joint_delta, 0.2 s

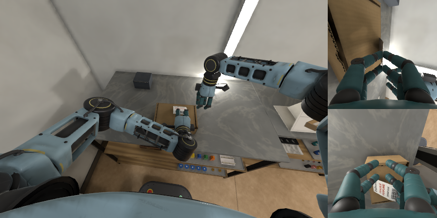R joints 100 26 -113 75 108 -80 -137, 528 -140 148, -12 0 -99, -99 -3 12, 13, tips 18 -15 131, 19 15 131, -19 15 131, -19 -15 131. L joints 67 9 -106 109 0 -102 -74, 464 -37 138, 91 3 -42, 42 1 91, 0, tips 19 6 130, 19 -4 130, -19 -5 129, -19 6 130. Torso joints 680. Base. Head 7 53. Camera 128 8 612, 60 7 -80, 12 -99 0

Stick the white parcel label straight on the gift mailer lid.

R500500500500500500500501t500500500i500500500m500500500r500500500 L487501511496528512493500t500480488i500530478m500528479r500471481 B500500500 E501500
